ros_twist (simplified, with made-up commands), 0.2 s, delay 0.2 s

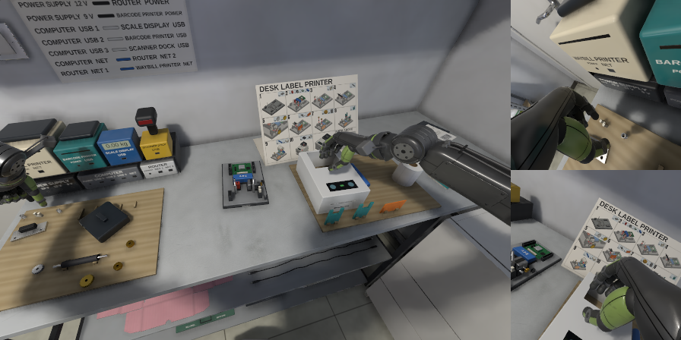R 575 -215 973, 16 31 -94, 91 32 26, 30, tips 15 24 124, 21 69 126, 4 69 125, -12 70 122, -28 72 109. L 481 635 902, -3 0 -100, -32 -95 1, 21, tips 15 -22 124, 15 -72 125, 7 -44 74, -10 -40 66, -21 -39 60. Base. Head 0 44. Camera 105 1 1383, 72 0 -69, 0 -100 0

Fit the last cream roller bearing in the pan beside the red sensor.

right_twist: {linear: {x: 0.000, y: 0.000, z: 0.000}, angular: {x: 0.00, y: 0.00, z: 0.00}}
right_gripper: {position: 0.030}
right_thumb: {thumb_x: 0.000, thumb_y: 0.000, thumb_z: 0.000}
right_index: {index_x: 0.000, index_y: 0.000, index_z: 0.000}
right_middle: {middle_x: 0.000, middle_y: 0.000, middle_z: 0.000}
right_ring: {ring_x: 0.000, ring_y: 0.000, ring_z: 0.000}
right_little: {little_x: 0.000, little_y: 0.000, little_z: 0.000}
left_twist: {linear: {x: -0.005, y: 0.040, z: -0.037}, angular: {x: 0.00, y: -0.03, z: 0.08}}
left_gripper: {position: 0.021}
left_thumb: {thumb_x: 0.000, thumb_y: 0.000, thumb_z: 0.000}
left_index: {index_x: 0.000, index_y: 0.000, index_z: 0.000}
left_middle: {middle_x: 0.000, middle_y: 0.000, middle_z: 0.000}
left_ring: {ring_x: 0.000, ring_y: 0.000, ring_z: 0.000}
left_little: {little_x: 0.000, little_y: 0.000, little_z: 0.000}
cmd_vel: {linear: {x: 0.000, y: 0.000}, angular: {z: 0.00}}
head: {pan: 0.00, tilt: 0.00}
